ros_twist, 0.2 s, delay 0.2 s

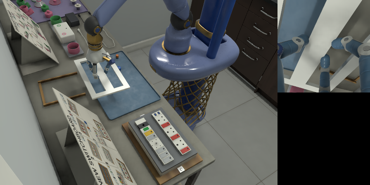R 533 28 117, 1 2 -100, 100 -9 1, 37, tips 0 -36 147, 21 11 144, -16 12 145. Base. Camera 818 842 927, -36 -57 -74, -87 49 5

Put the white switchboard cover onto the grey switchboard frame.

twist: {linear: {x: -0.075, y: 0.149, z: -0.005}, angular: {x: 0.09, y: -0.01, z: 0.04}}
gripper: {position: 0.022}
thumb: {thumb_x: 0.000, thumb_y: 0.000, thumb_z: 0.000}
index: {index_x: 0.000, index_y: 0.000, index_z: 0.000}
middle: {middle_x: 0.000, middle_y: 0.000, middle_z: 0.000}
cmd_vel: {linear: {x: 0.000, y: 0.000}, angular: {z: 0.00}}
